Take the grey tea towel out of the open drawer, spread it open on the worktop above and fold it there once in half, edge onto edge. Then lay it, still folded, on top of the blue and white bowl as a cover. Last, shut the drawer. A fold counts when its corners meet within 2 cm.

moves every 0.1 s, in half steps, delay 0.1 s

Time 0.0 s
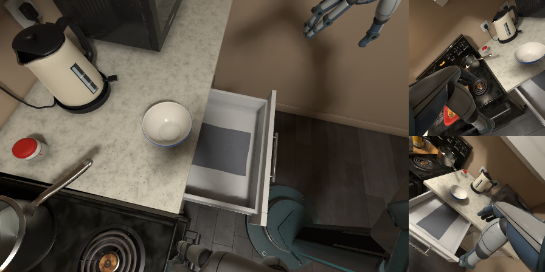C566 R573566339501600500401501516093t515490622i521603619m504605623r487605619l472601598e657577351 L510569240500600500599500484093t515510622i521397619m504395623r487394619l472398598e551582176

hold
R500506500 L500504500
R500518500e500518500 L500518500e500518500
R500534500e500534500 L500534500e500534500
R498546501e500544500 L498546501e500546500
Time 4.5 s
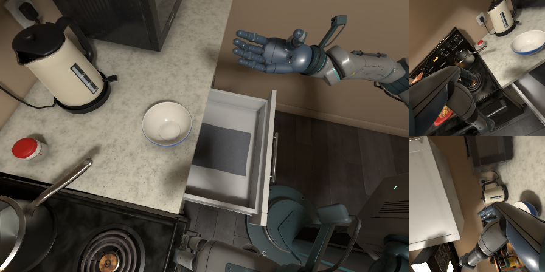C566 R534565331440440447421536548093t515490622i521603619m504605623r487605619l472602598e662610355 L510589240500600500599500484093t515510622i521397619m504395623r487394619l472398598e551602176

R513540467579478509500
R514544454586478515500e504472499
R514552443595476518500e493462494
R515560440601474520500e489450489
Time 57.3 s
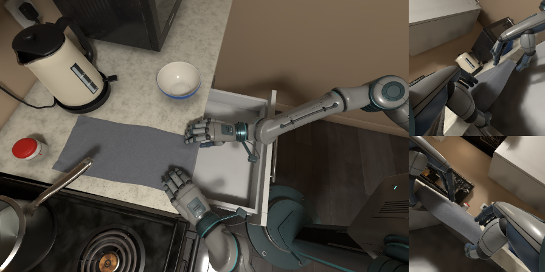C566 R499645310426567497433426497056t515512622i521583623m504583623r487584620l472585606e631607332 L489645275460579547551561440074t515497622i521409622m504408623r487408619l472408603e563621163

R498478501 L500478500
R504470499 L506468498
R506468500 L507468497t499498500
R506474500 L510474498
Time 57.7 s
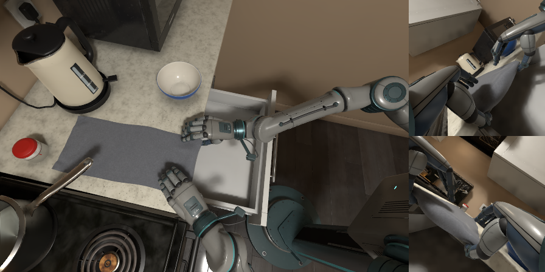C566 R499640309426567497433426497057t515512622i521583623m504583623r487584620l472585606e631602332 L489640275460579547551562440074t515497622i521409622m504408623r487408619l472408603e563620163

R506482500e506486504 L508482499
Re504498505 L506490498
L502496499
hold
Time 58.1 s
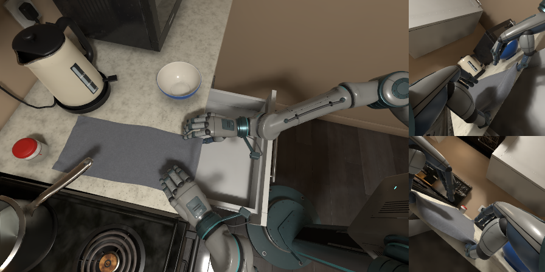C566 R500637310426567497433426497057t515512622i521583623m504583623r487584620l472585606e632601333 L491637274460579547551561440073t515497622i521409622m504408623r487408619l472408603e564620162

hold
hold
R502500499t500506500i500493500m500495500r500495500l500495501 L502500499t500496500i500505501m500504500r500505500l500504502
R504502499 L504502499
R504502500i500493500m500495500r500495500 L503502497t500496499i500505500m500504499r500505500l500504501
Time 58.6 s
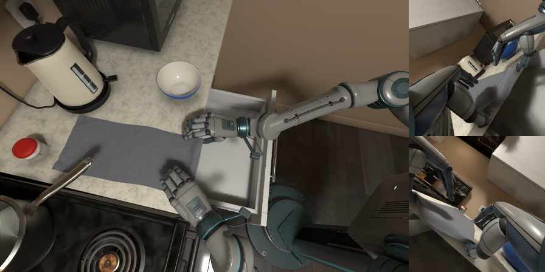C566 R500637309426567497433426497048t515516622i521578623m504579623r487580620l472581607e632601333 L491637274460579547551561440067t515494622i521412623m504411623r487411619l472411604e564621162

Ri500495500m500495500r500495500 L501502497t500497500i500504500m500504500r500505500l500504501
R503502501i500496500m500495500r500495500l500490501 L503502497t500498500i500503500m500505500r500505500
R503502501t500501500i500497500m500495500r500495500l500487501 L502502495t500498500i500505500m500505500r500505500l500499500
R504502500t500502500i500497500m500495500r500494500 L502502495t500497500i500505500m500505500r500505500l500499500
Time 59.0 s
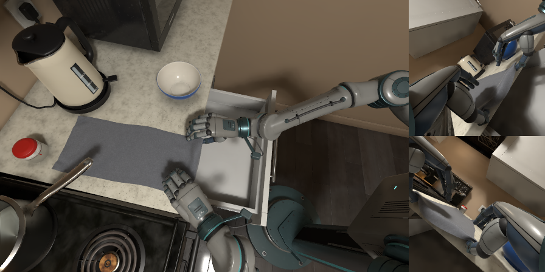C566 R501638309426567497433426497040t515518622i521572623m504573623r487574620l472571608e633601333 L492637274460579547551561440059t515491622i521417623m504417623r487417619l472414605e565621161

R504502500t500505500i500497500m500495500r500494500l501493500 L503502497t500496500m500505500r500505500l500501500
R503502501t500505500i500497500m500495500r500494500l500494500 L503502497t500496500i500505500m500505500r500505500l500503501
R503502501t500506500i500497500m500495500r500494500 L503502497t500496500i500505500m500505500r500505500
R504502499t500506500i500497500m500495500r500494500l500496500 Lt500496500i500505500m500506500r500505500
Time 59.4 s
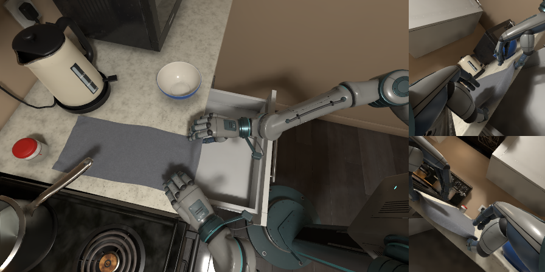C566 R501638310426567497433426497030t515523622i521568623m504567623r487567620l472563608e633601334 L492638273460579547551561440048t515486622i521424623m504423623r487424619l472415606e566621161

R504502499t500506500i500497500m500495500r500494500l500496500 L504502499t500496500i500505500m500506500r500505500l500503501
R503502501t500506500i500497500m500495500r500494500l500496500 L503502497i500506500m500506500r500505500l500504501
R503502501t500506500i500497500m500495500r500494500l500496500 L503502497t500497500i500506500m500506500r500505500l500505501
R504502500t500506500i500497500m500495500r500494500l500495499 L503502497t500497500i500506500m500506500r500505500l500505501
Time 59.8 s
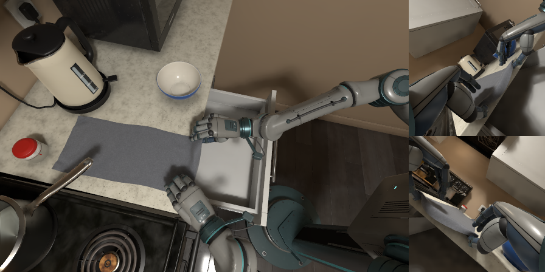C566 R502639310426567497433426497017t515530622i521565623m504560623r487559620l472558608e634600334 L493638272460579547551561440036t515482622i521431623m504431623r487430619l472420607e567622160

R504502500t500506500i500497500m500495500r500494500l500495499 L503502497t500495500i500506500m500506500r500505500l500504501
R504502499t500506500i500496500m500495500r500494500 L500502496t500495500i500506500m500506500r500505500l500504501
R502504499t500506500i500496500m500495500r500494500l501500500 L501502497t500495500i500506499m500506500r500505500l500505500
R503504501t500506500i500496499m500495500r500494500l501499500 L503502497t500494500i500505499m500506500r500505500l500505500
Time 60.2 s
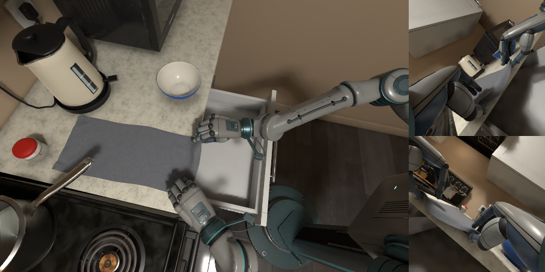C566 R503639309426567497433426497005t515538622i521560622m504554623r487551620l472553607e634600335 L493639271460579547551561440023t515477622i521438623m504438623r487437619l472426608e567622160

R503502501t500506500i500495499m500495500l500496499 L503502497t500494500m500506500r500505500l500506500
R504502500t500506499m500495499 L503502497t500494500m500506500r500505500l500508500
R504502500t500506499i500499500m500496499 L503502497t500494500m500506500r500505500
Rt499506499i500496499m500496499 L503502497t499494500m500506500r500505500l501506500
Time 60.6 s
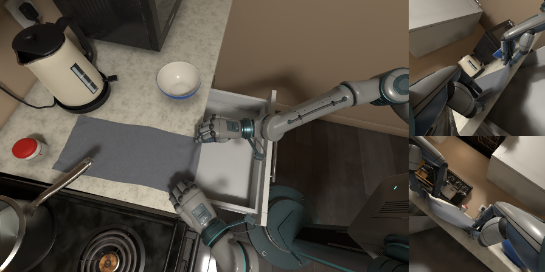C566 R504640310426567497433426497000t516542623i521556621m504551624r487547620l472549606e635600335 L494639271460579547551561440011t516470622i521441622m504446623r487443619l472434608e568622159

R503502501t499506499 L503502497t499494500m500506500r500505500
Rt499502499i500495499 L503502497t500494500m500505500r500505500l500504500
R502502499i500495499 L503502497t500494500i500495501r500505500l500504500
L503502497t500494500r500505500l500504500
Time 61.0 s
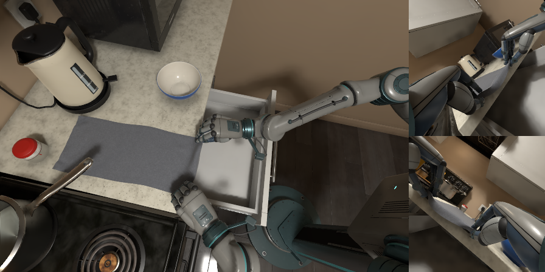C566 R504640310426567497433426497000t515541623i521554621m503550624r487547620l472549606e635600336 L495639270460579547551561440002t515463623i521440622m504452624r487449620l472439608e569622158

Ri500495499 L503502497t500493499l500504500
Rt500505498i499498500 L503502497t500492499l500505499
Rt501512495i499495498m501495498 L503502497t500492499l500505499
Rt502518492i499492497m501493497 L501502497
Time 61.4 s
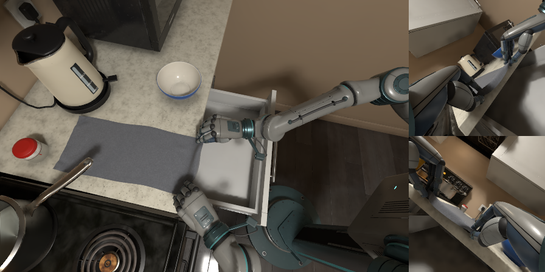C566 R504640310426567497433426497000t515541623i521553621m504549624r487547620l472549606e635600336 L495640269460579547551561440001t516459623i521436623m504450625r487453620l472446607e570623158

Rt502522490i499490496m501492496 Lt500494497i500503499m500504497r500498500l500503500
Lt501487494i500507498m501507496l500503500
Lt501481491i500510498m501509496r500499500
Lt501481491i499509498m501509496
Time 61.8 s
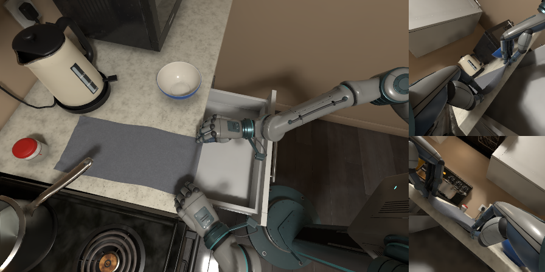C566 R504640310426567497433426497000t515542623i521554621m504549624r487547620l472549606e635600336 L495640269460579547551561440000t517456622i521439622m504449624r487451619l472449606e570623158

Ri499489496
hold
hold
hold
